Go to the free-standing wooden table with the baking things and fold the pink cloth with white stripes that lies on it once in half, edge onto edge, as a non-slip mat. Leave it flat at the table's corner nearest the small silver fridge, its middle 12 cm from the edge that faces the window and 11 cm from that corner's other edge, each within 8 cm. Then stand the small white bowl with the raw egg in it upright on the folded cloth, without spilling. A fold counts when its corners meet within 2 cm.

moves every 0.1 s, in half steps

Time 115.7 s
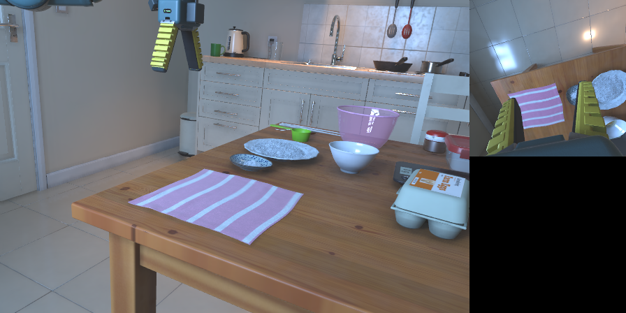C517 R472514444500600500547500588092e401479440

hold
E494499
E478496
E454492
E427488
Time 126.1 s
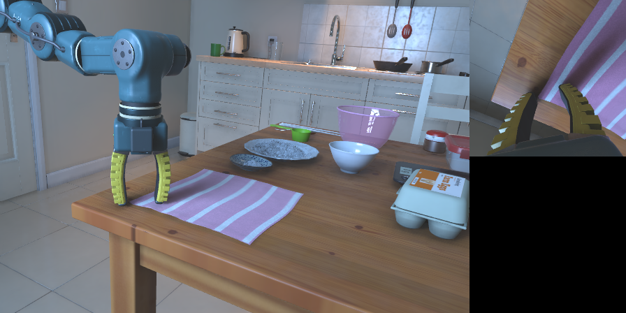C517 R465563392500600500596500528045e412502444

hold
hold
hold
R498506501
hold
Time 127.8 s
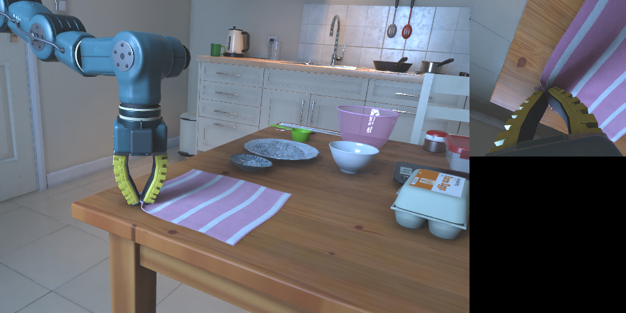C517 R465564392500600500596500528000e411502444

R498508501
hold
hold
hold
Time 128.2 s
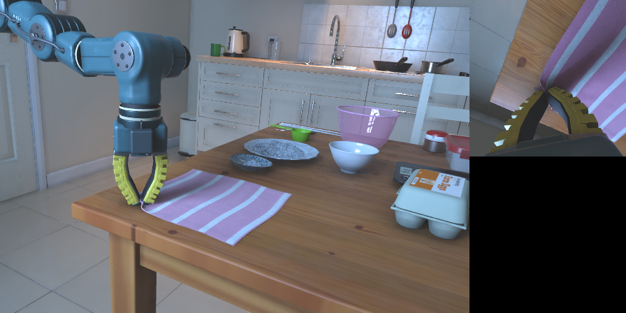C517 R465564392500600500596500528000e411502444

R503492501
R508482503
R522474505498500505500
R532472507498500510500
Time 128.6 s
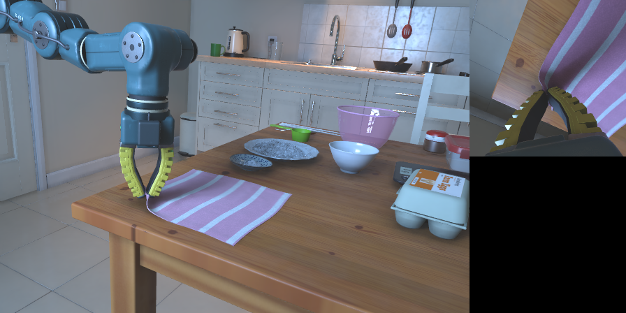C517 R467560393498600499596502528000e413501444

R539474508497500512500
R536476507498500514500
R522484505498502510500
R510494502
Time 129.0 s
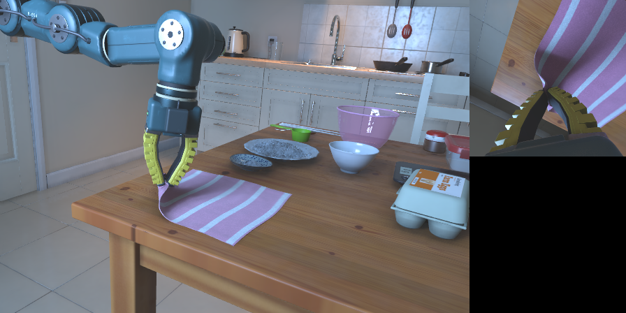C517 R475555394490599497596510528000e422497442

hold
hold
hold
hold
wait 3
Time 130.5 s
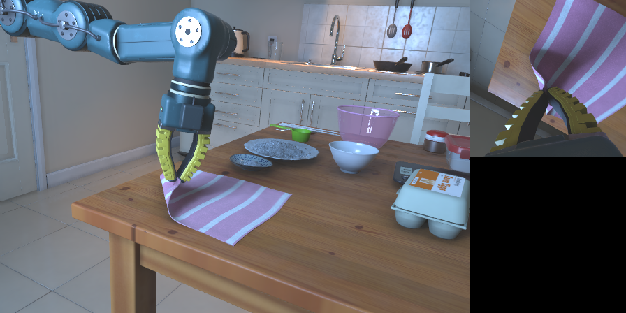C517 R481553396487599496594514531000e426496442

R568478524495488509500
R572476526495486509500
R566480533497482508500
R557488542496472506500
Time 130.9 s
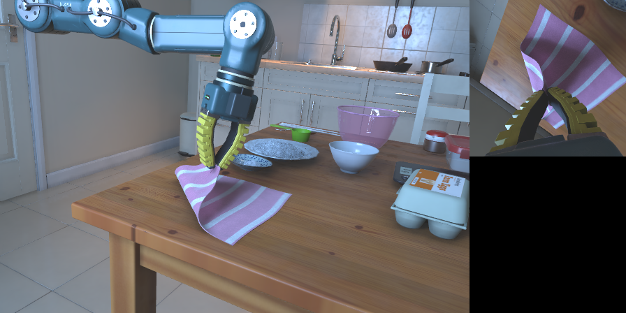C517 R496549403481598491588521543000e440489443

R548494551496460506500
R535500552496454506500
R523502549497452503500
R503508545498452501500
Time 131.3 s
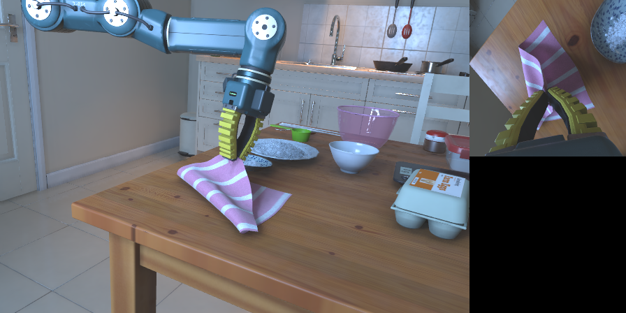C517 R503549414482597482567526570000e444488449

R492510539500452500500
R485510534500452500500
R483510530500454500500
R476516529506454499500
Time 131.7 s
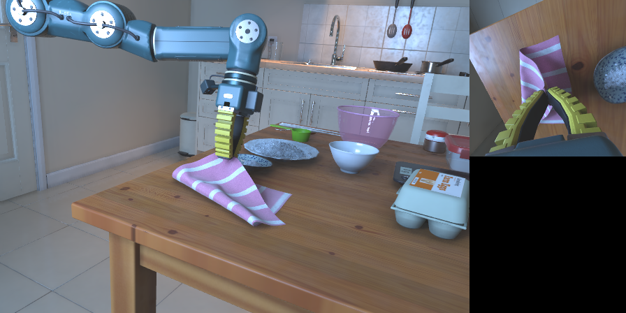C517 R499551421490597477538525589000e435494455

R472518526510454498500
R471518522512454497500
R471520522513456499500
R473518517513462499500
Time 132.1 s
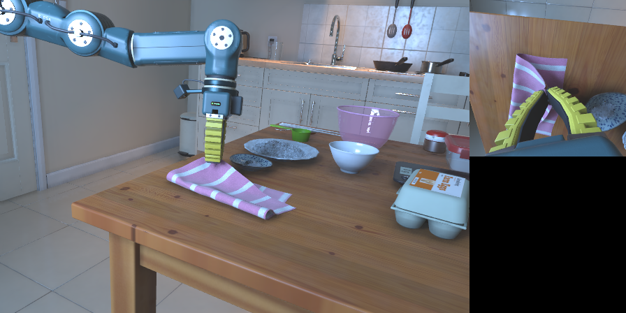C517 R493555427499599484506516598000e423499456

R475518514511468499500
R479516512512474501500
R483514510512478503500
R482514508512478503500
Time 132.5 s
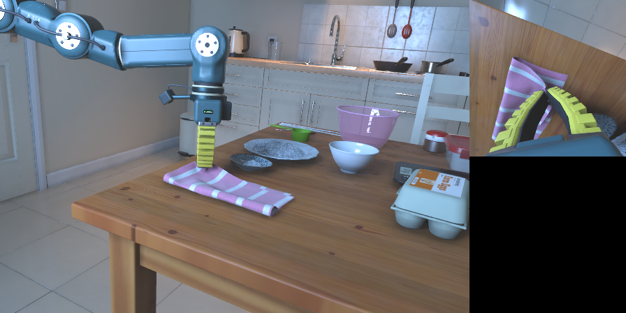C517 R489558429501600491488509599000e417501456

R482514508512478501500
R482514508512480501500
R485512507510484502500
R493508503505490502500
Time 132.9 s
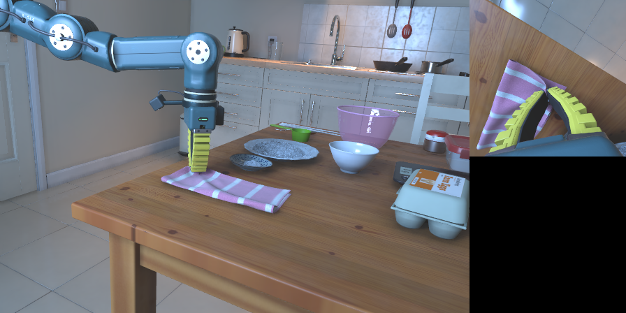C517 R485561431500600500472500596000e414501455

hold
R500500500
hold
hold
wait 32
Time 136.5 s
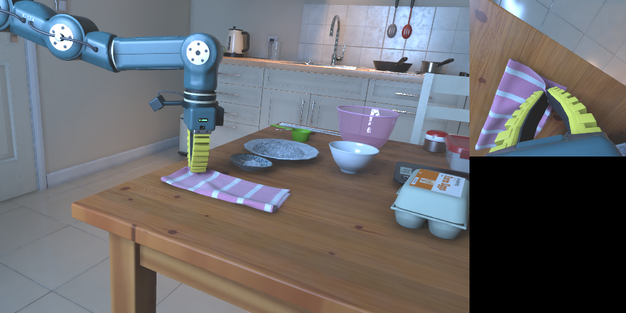C517 R485561431500600500471500596000e414501455

hold
hold
hold
hold
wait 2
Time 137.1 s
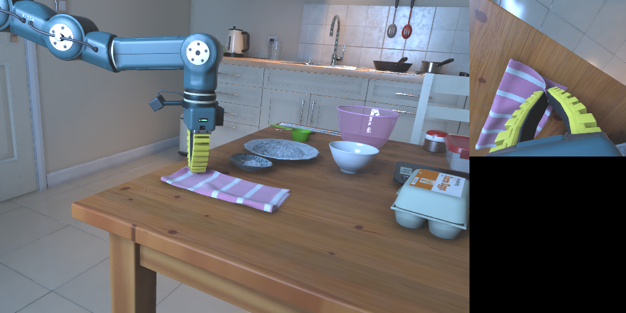C517 R485561431500600500471500596000e414501455

hold
hold
hold
hold
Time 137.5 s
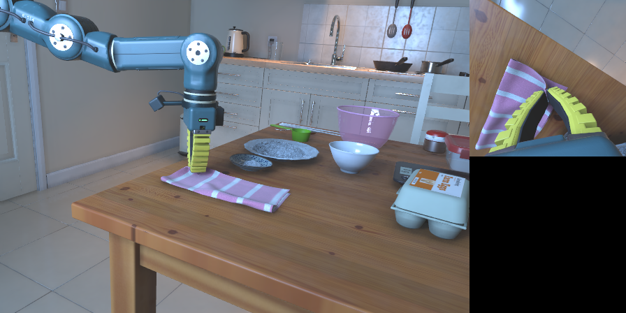C517 R485561431500600500471500596000e414501455

hold
hold
hold
hold
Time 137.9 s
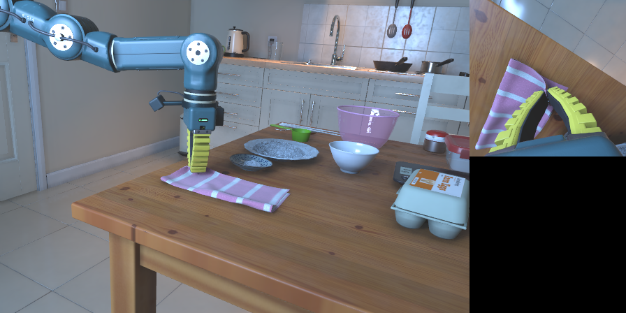C517 R485561431500600500471500596000e414501455

hold
R499500498500500500524
R500500500
hold
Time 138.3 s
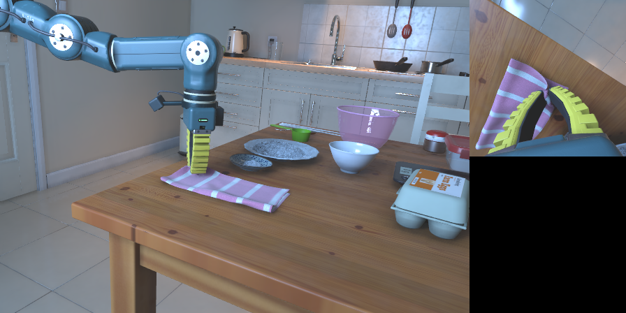C517 R485561430500600500471500596010e414501455

hold
hold
hold
hold
hold
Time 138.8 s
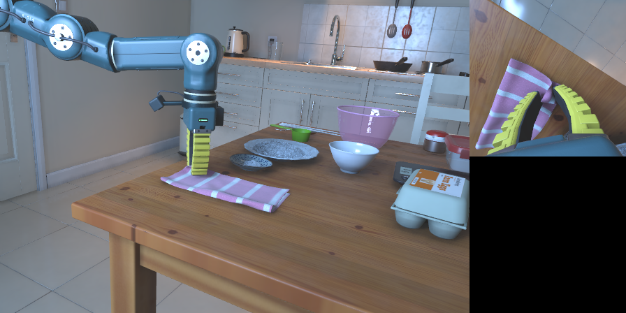C517 R485561431500600500471500596025e414501455

R498494505504500500500
R498488510510500502500
R496490515510502502500
R495496522505502502500
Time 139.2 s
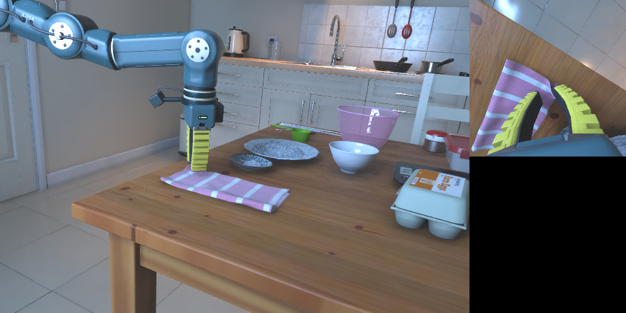C517 R484560433499600506472494596025e414501455

R491502528503500501500
R491506528
R492512526
R492514526
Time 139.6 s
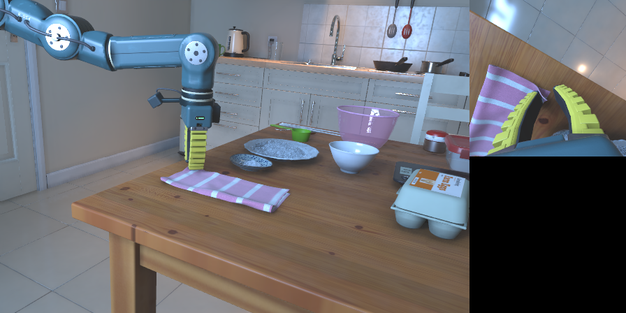C517 R482561439499600506472493596025e412501457

R493508528
R492502530
R492496526496502500500
R493488519491504500500
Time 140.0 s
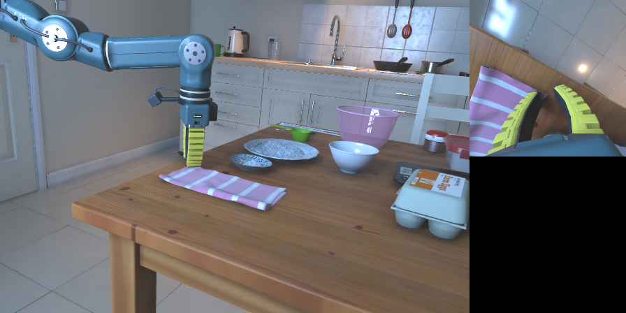C517 R481561445499600504473496596025e408502458

R496478511483506497500
R499468507477508493503
R498464505472510493500
R500462504471510494505
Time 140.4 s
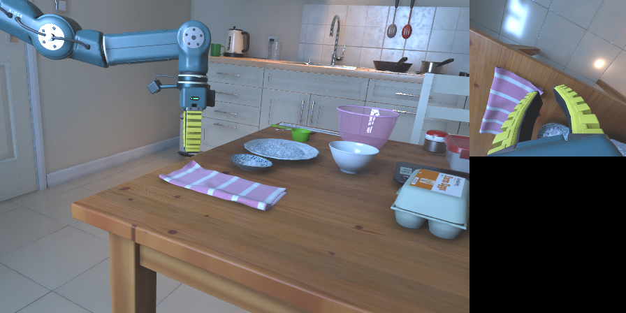C517 R480554447503599486480515597025e404502461

R500466504473510495500
R497474503479508497500
R498486501488504499500
hold
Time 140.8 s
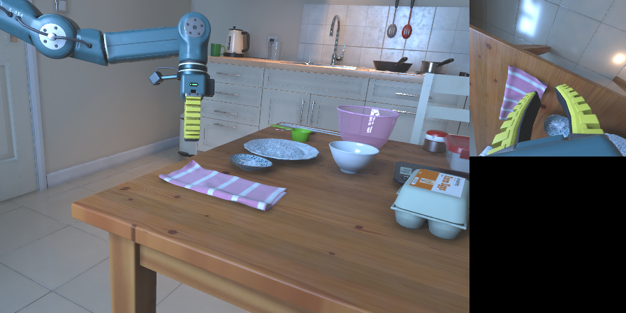C517 R480549447505596473485528595031e403501462

hold
R500500500500500500500
R500500500
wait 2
R510502484505514497494
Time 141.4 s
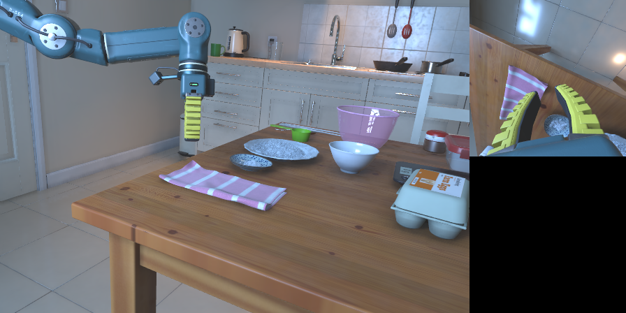C517 R480550447504596473486527595031e403501462

R522504468510528493487
R533504456514538491500
R535506451516546491491
R540504444515550489500
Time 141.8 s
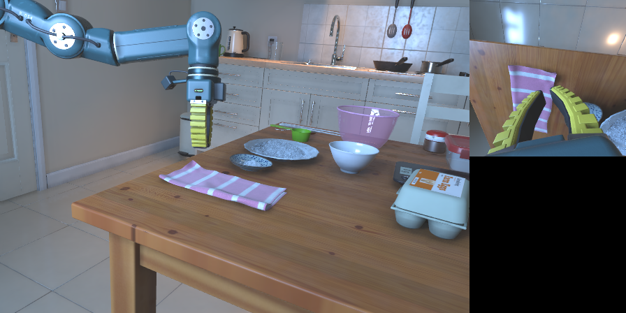C517 R487551437504598482518517597012e411501460

R542504443516550488494
R540504444516550488500
R537506446516548488494
R530512455513540490500
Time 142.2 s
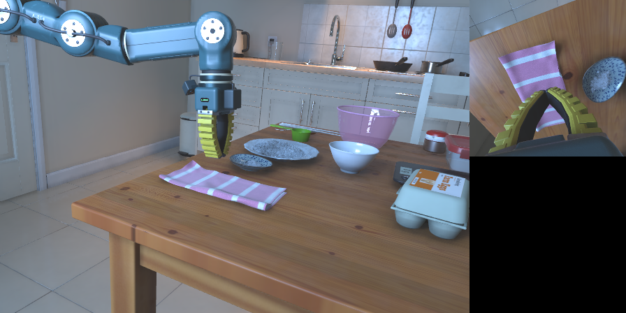C517 R495552426507599492550504587000e420499455

R524518467509528491500
R517530479505514496500
R510538484
R508538490
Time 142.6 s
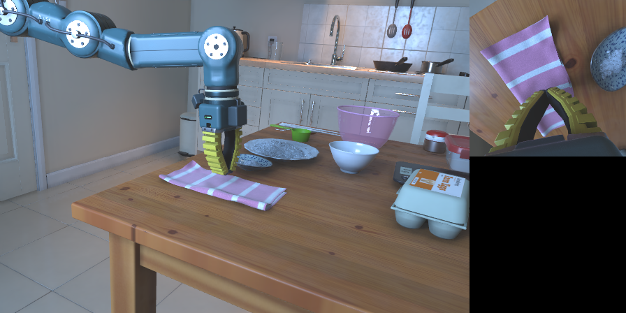C517 R499558420509600496561498579000e425499452

R507532490499500498500
R502520495
hold
hold
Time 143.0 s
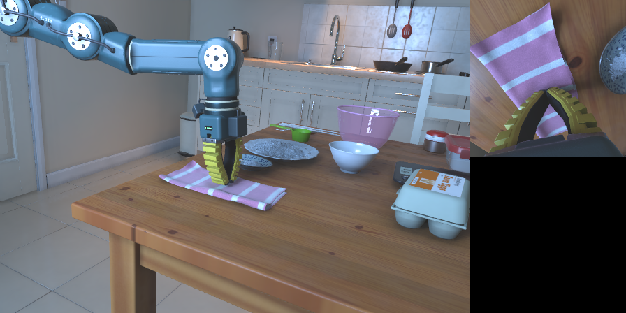C517 R500563419509599495561498579000e426500451

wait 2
R500502500
R502506499
R502506499
R500506500
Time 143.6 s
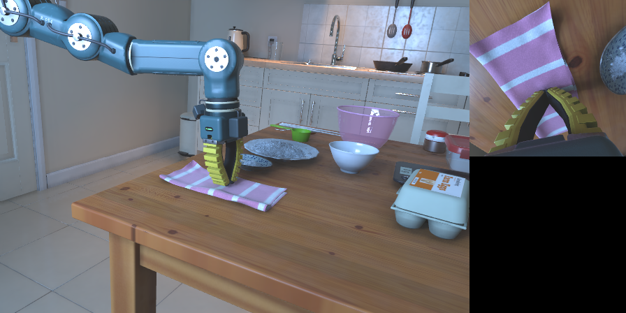C517 R500563419510599495561498579000e426500451

hold
hold
R497506499
R489506490
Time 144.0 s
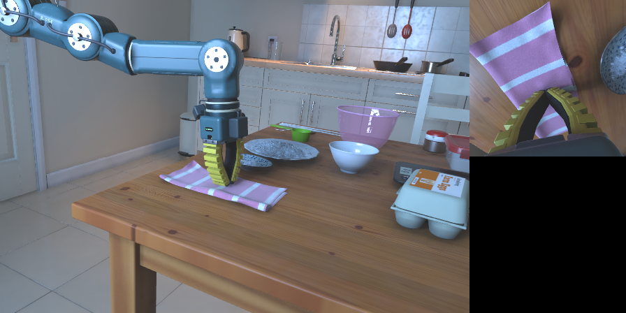C517 R500563419510599495561498579000e426501451

R479506479
R472508473
R472508473
R470508474
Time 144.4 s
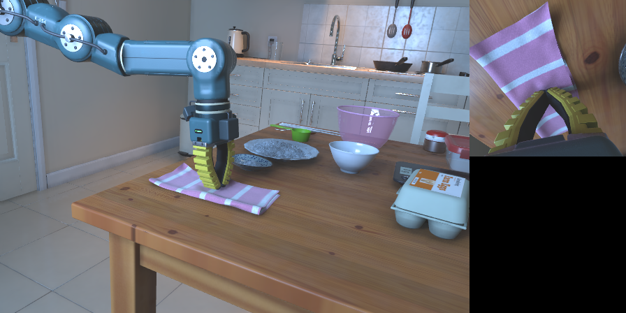C517 R496563414510599495561497579000e423501450

R470508474
R470510474
R470510474
R470510474
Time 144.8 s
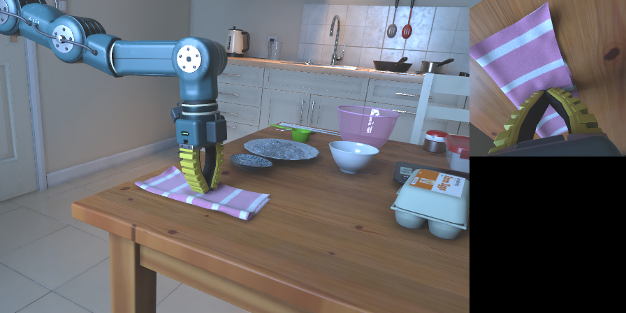C517 R490563407510599495561497579000e420502448

R469510475
R469510475
R469510475
R469510475
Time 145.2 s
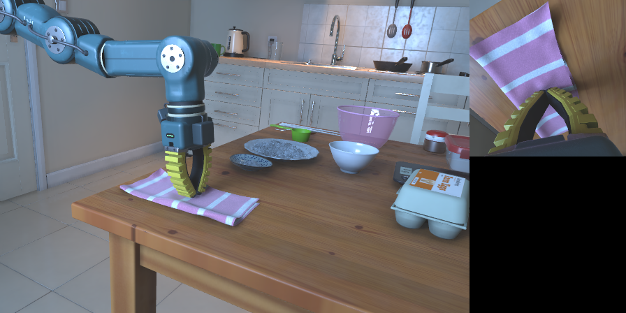C517 R485563402510599495561497579000e417503447

R471510476
R480510485
hold
hold
hold
